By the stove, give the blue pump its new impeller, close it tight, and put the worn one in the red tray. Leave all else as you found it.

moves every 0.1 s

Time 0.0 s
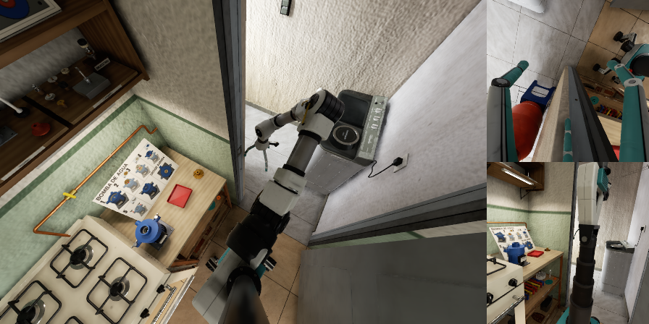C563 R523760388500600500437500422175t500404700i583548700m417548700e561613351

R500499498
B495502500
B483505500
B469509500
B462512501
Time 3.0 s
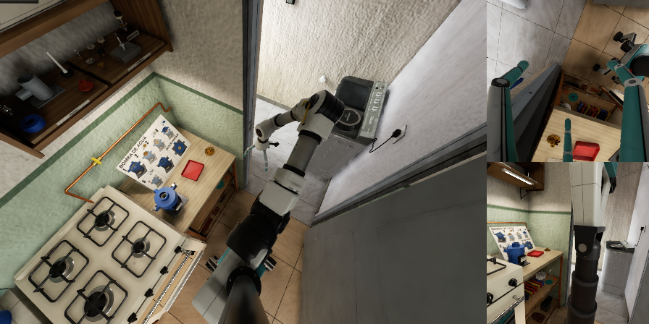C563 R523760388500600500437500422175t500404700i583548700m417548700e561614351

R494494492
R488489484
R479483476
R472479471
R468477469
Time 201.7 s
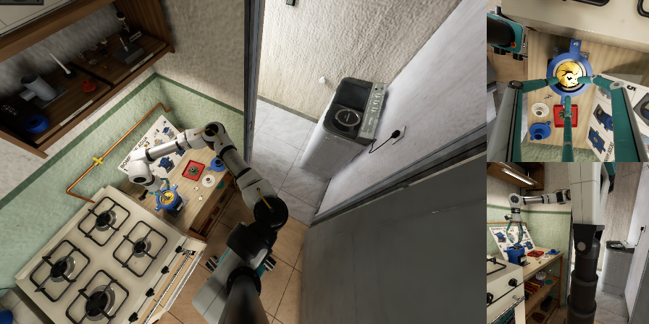C563 R388751328500600500437500578046t500471700i526515699m475514700e470659359

R530490522
R536497525t500498500i501501500m499501500
R539502527
R540505529m499501500
R541507529i501500500
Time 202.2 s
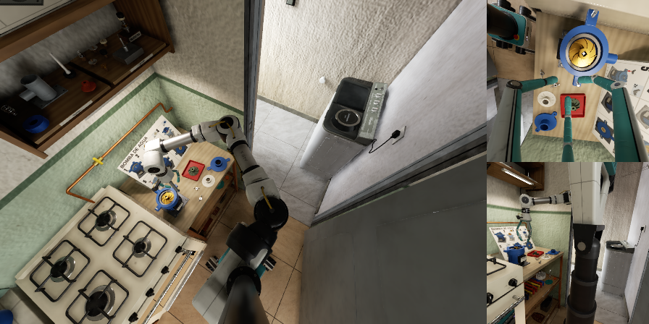C563 R402750338499600500437500578049t500469700i527516699m474515700e485658366

R540508529t500499500m499501500
R539510527
R538512526t500499500i501501500m499500500
R538516526
R539520527
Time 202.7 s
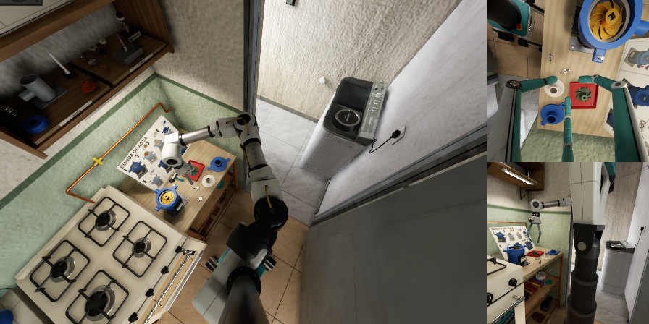C563 R418755350500600500437500578051t500468700i528516700m472516700e502659370

R539525526
R537529524
R533533521
R527536516
R519538511
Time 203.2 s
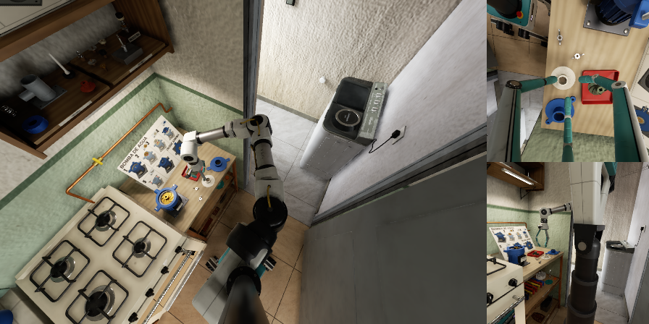C563 R432767360500600500437500578052t500468700i528516700m472516700e515664371

R513539507
R508539504
R505535502
R504528500501500500500
R502519499
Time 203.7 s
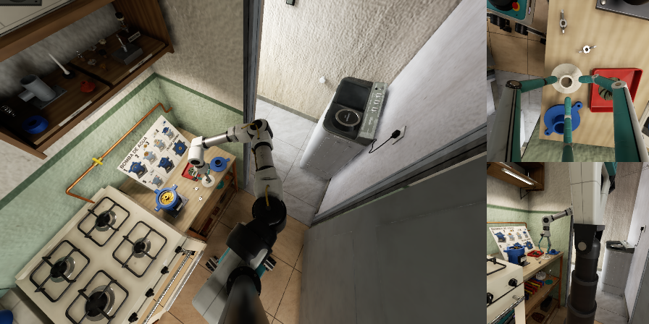C563 R436783362500600500437500578052t500468700i528516700m472516700e516670370

hold
hold
R501500499
hold
hold
R500501498
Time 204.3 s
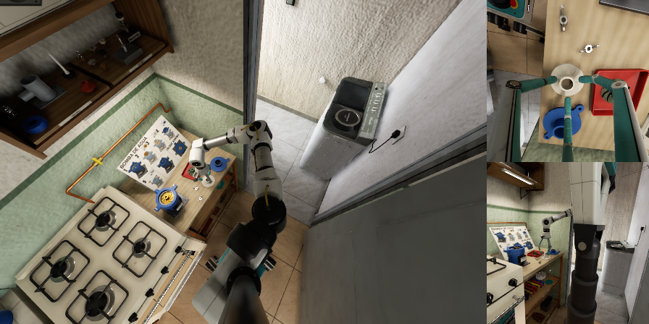C563 R437786362500600500437500578052t500468700i528516700m472516700e515671370

R500503498
R500506498
R500508499
R500509499
R500509499
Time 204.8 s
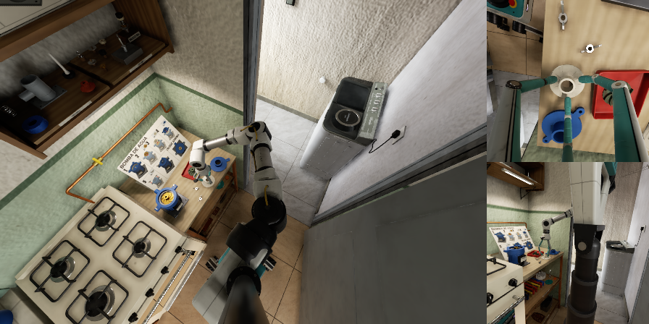C563 R437789362500600500437500578052t500468700i528516700m472516700e514673369

R501509498
R501509498
R501508499
R500506499
R500503499
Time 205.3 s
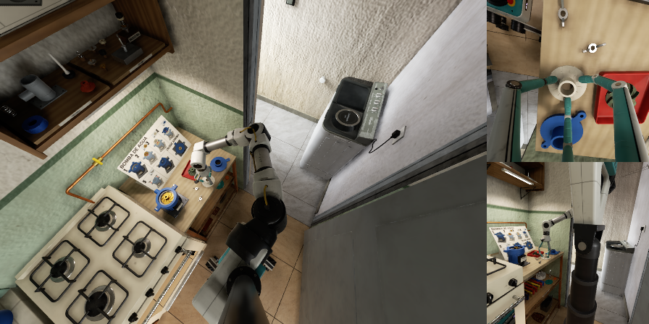C563 R437793362500600500437500578052t500468700i528516700m472516700e513675369

hold
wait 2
Rt500506500i496497500m505497500
hold
Rt500506500i496497500m505497500
Rt500506500i496498500m505497500
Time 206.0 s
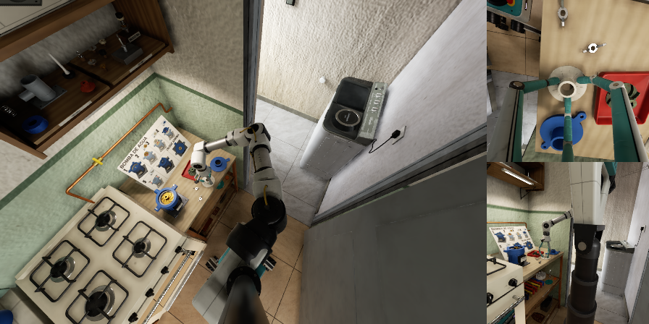C563 R437793362500600500437500578041t500474700i524514699m477513700e513675369

R500499499t500506500i496498500m505497500
Rt500502500i496498500m505497500
Ri496498500m501499499
Rt500500499i496498500m500499499
Rt500506498i496498499m507495498
Rt500514496i488493496m517490495
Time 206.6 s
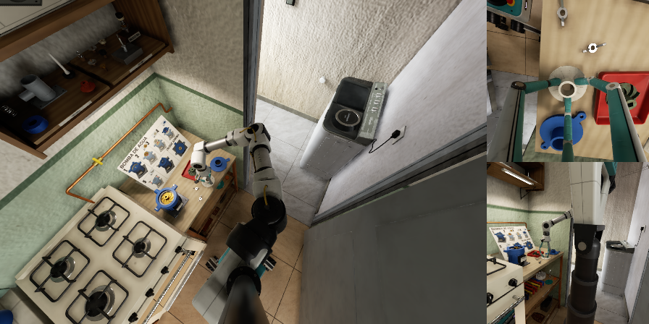C563 R437793363500600500437500578033t500477699i519511700m480512700e513675369

Rt500517495i484491494m521488493
hold
Rt500514496i483491494m519487493
Rm519486493
R500498498
R500493498
R500487499
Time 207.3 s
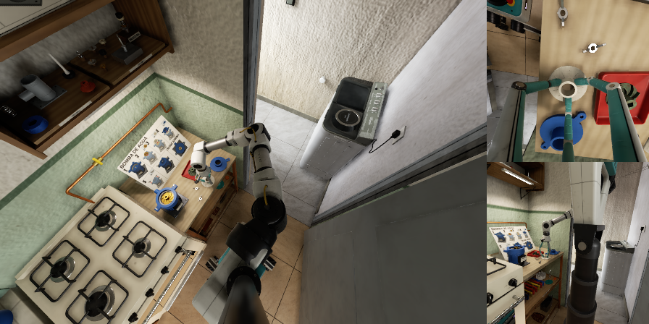C563 R437793362500600500437500578031t500479699i518511699m481513700e513675369

R501478499
R501471499
R500463498
R498458498
R494454496
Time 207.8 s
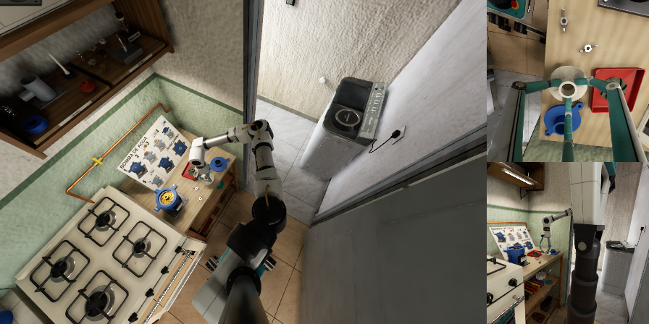C563 R437781363500600501437499578031t500479699i518511699m481513700e517670370

R492452493
R489452490
R486453488
R484457486
R483462484m518485493
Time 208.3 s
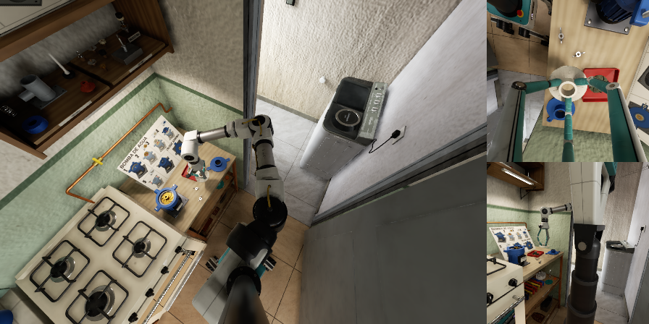C563 R432762359500600501437499578031t500479699i518511699m481513700e516663371

R481469483
R478475481
R472479479
R467480476
R463483473
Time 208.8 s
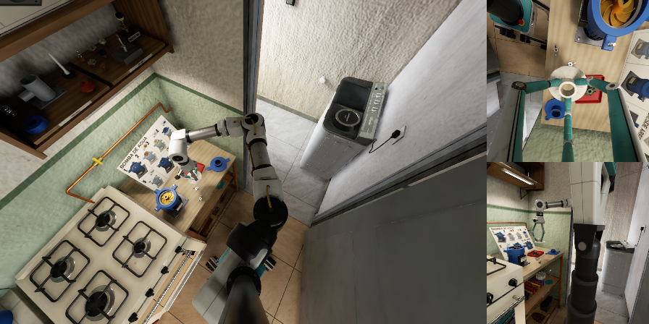C563 R422752352500600500437500578031t500478699i518511699m480512700e506660370

R462485471
R461488470
R461489469e459496490
R461491469
R461493470
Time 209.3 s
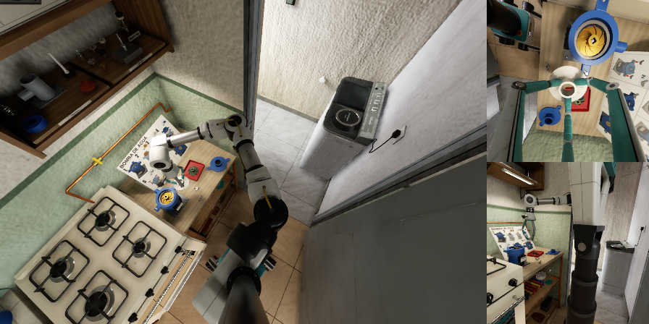C563 R406746340500600500437500578031t500478699i518511699m480512700e489658367

R461495470
R461497470
R462500470
R465503472
R473508477
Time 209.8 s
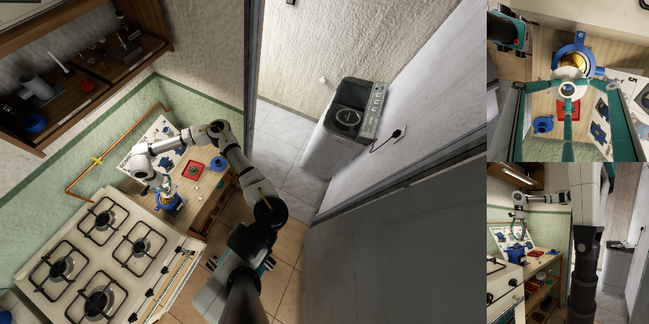C563 R390745329501600500437500578031t500478699i518511699m480512700e472659360

R482512483
R490516489
R495517493
R498512496
R499506498
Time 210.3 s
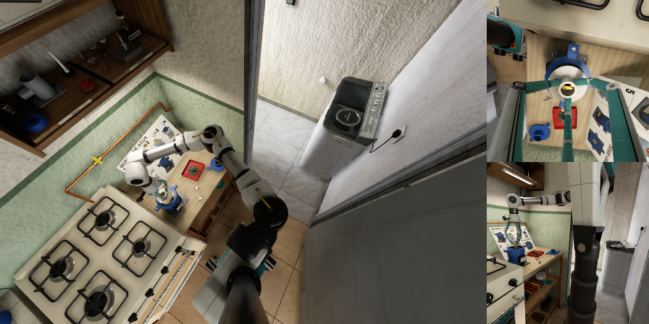C563 R385752325500600500437500578031t500478699i518511699m480512700e466662356

hold
hold
hold
R501503498
R502507498
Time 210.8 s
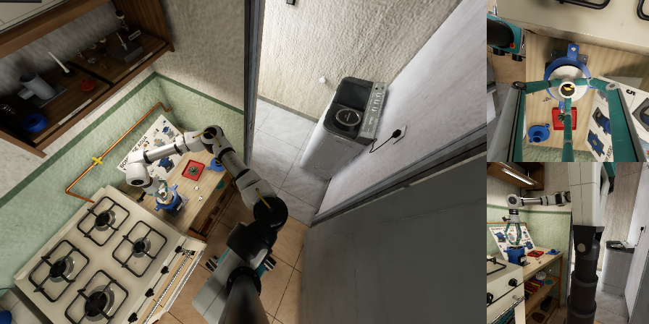C563 R385753325500600500437500578031t500478699i518511699m480512700e466663356

R502508498t499513497i484491494m520487493
R501507498
R501505498
R501504498
R501504499
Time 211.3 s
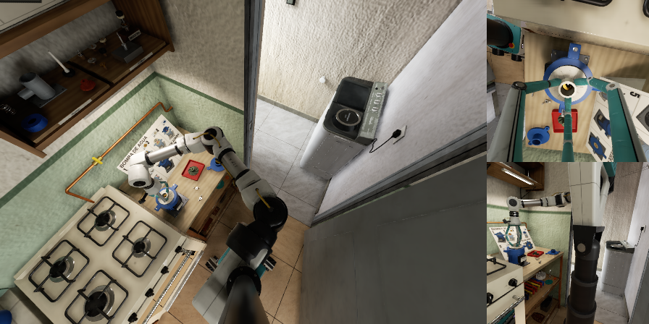C563 R386756325500600500437500578031t500478699i518510699m480512700e466664356

R500504499
R500504499
R500504498
R500505499
R501506499
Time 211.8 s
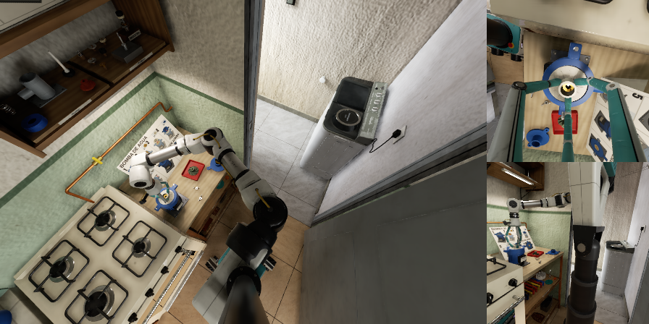C563 R386758325500600500437500578031t500478699i518510699m480512700e466666356

R500504499
R500503499
R500502499
hold
R500501498
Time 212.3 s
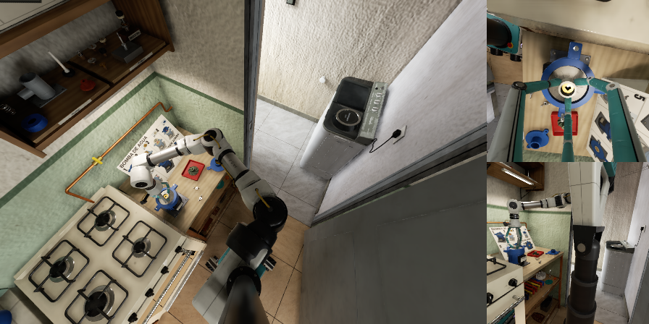C563 R386760325500600500437500578031t500478699i518510699m480512700e466666356

R500502498
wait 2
Rt499515496i483491494m521485492
Rt499514496i485492494m520486492
Rt499515496i483491494m521485492
Rt499517495i481489492m523484491
Rt499519494i478488491m525482490
Rt499520494i477487490m526482489
Rt499517495i481490493m523484491
R500501499t499514496i484491494m519486493
Rt499517495i481490492m522484491
R500502499t499519494i478488491m525482489
R500503498t499520494i477488491m526482489
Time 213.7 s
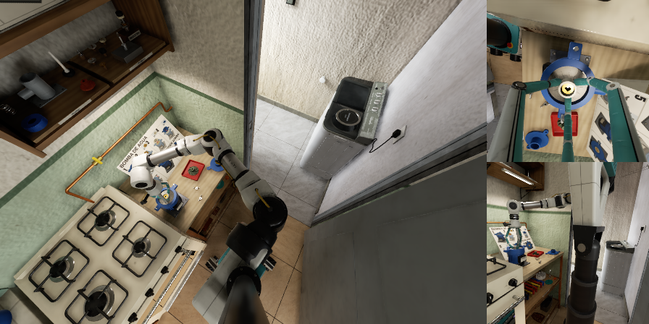C563 R385761325500600500437500578031t500478699i518510698m480512699e466667356

Rt499520494m525482490
Rt499519494
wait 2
R500501499
R500500499
R500499499
R501498499
R501496499
hold
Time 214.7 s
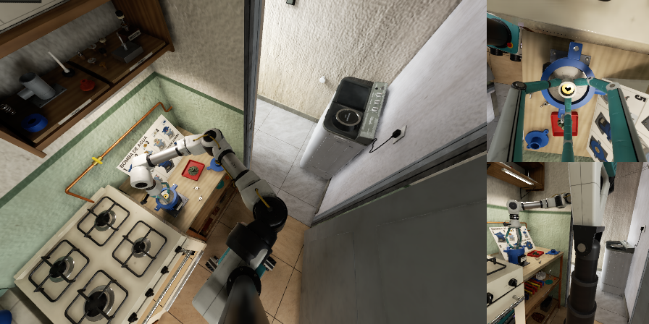C563 R385760325500600500437500578031t500478699i518510698m480512700e466667355

R500496499t499513497i486492495m518486494
Rt499513497
Rt499514496m521485492
Rt499515496m521486492
hold
hold
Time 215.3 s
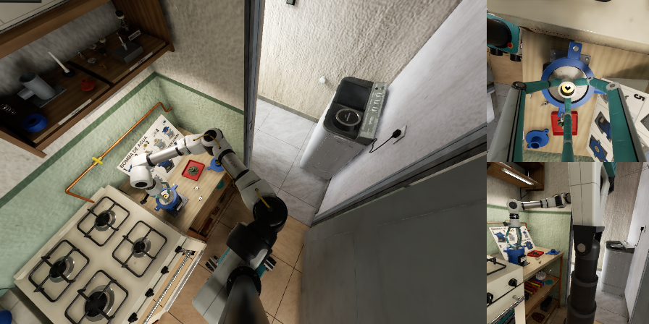C563 R385760325500600500437500578031t500478699i518510698m480512700e466666356

R501493498t499519494i480488492m525483489
R501487498t499520494i479487492m527482489
R501482499t499520493i478487491
R500483499t499520494
R500491499
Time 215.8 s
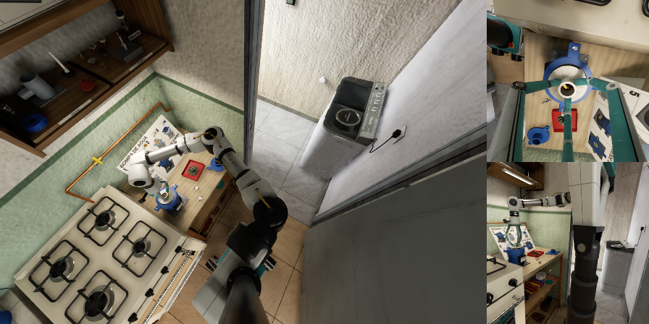C563 R386755325500600500437500578031t500478699i518510698m480512700e467664356

R500499498
R500506498
R500509498
R500509499t499520494i479488492m527481489
R501509499
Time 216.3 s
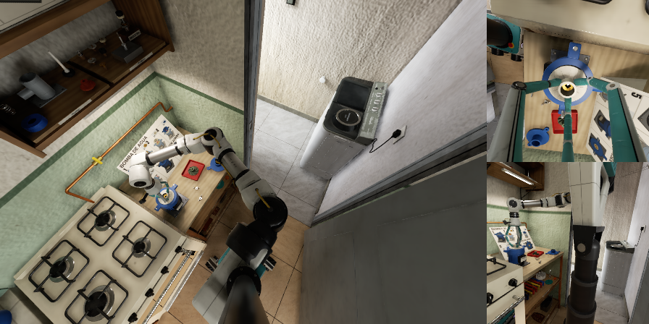C563 R386758325500600500437500578031t500478699i518510698m480512700e466665356

R500507499
R500506498
R500505498
R501505498
R501505499
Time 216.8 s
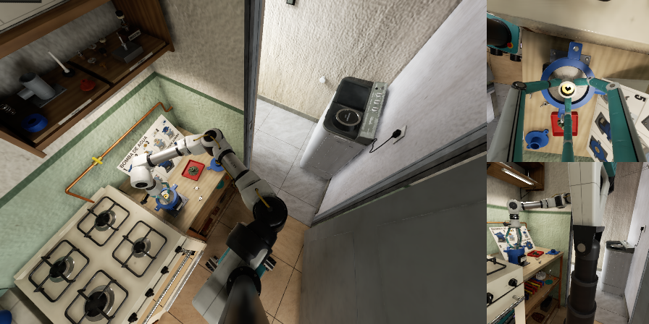C563 R386761325500600500437500578031t500478699i518510698m480512700e466667356

R501504499
R501505499t499521493i477487491m529480487
R501506499t499524492i474485489m532478485
R501507499t499527491i471483487m535476483
R501508499t499528490i469483486m536475482
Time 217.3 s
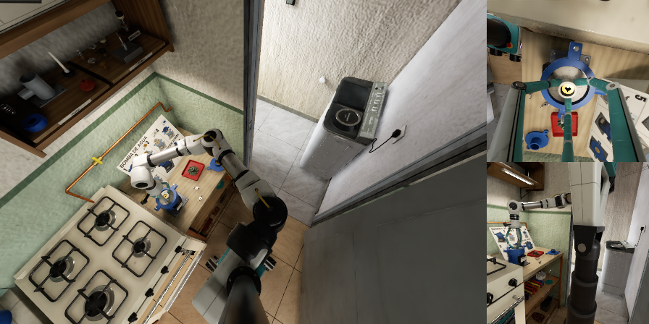C563 R385761325500600500437500578030t500479699i518510698m481512699e465667356

Rt499527490m535476483
R501508499t499527491
hold
hold
Rt500528490i468482486m536479484
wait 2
R501506499
R501504499
R501503500
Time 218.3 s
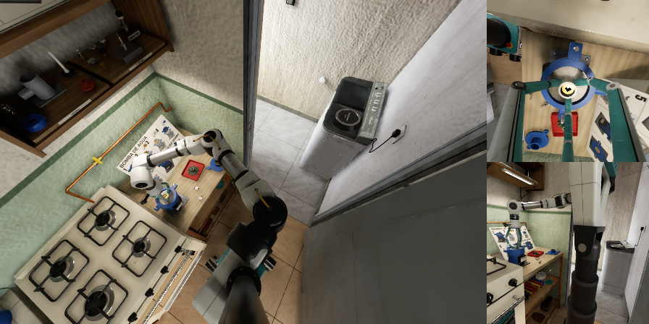C563 R385761325500600501437499578030t500479698i517510698m481512699e465667356

R501501500
R500500500
R500499499
hold
hold
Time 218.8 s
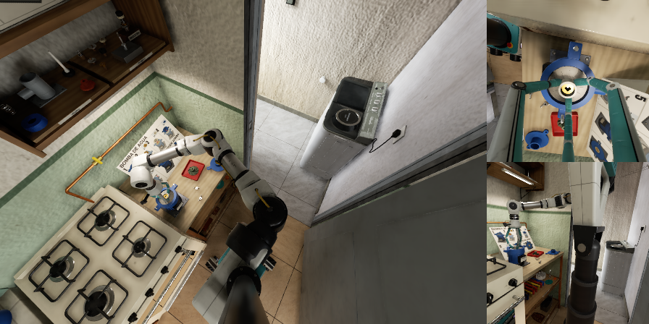C563 R385761325500600500437500578030t500479698i517510698m481513699e466667356

R501499499
hold
hold
R500500499t500520494i477487491m525482490
R500501499
R500502498i477488491
R501503498t500523492i473486489m528481488
Rt500526491i470484487m532479486
Rt500528490i467482485m535476484
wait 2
R501502499
Rt500521493i475487490m526482489
Rt500507498i491495497m509494497
Rt500499500i501500500m499500500
Rt500499500i501501500m499500500
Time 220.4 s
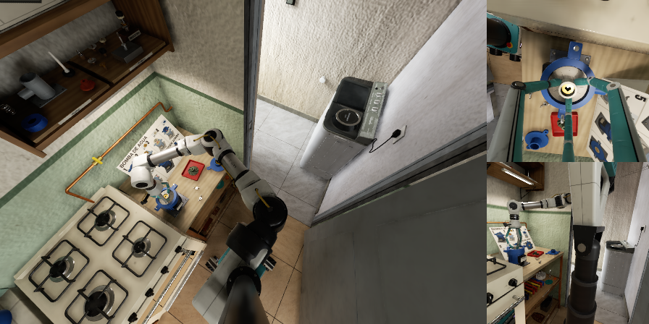C563 R385761325500600500437500578033t500477699i519511699m480514699e466667356

R500501499t500498500i501501500m499501500
Rt500498500i501501500m498501501
Rt500495500i505503500m494503501
Rt500490501i508505501m490505501
Rt500492501m488505501
Ri505503501m489504501
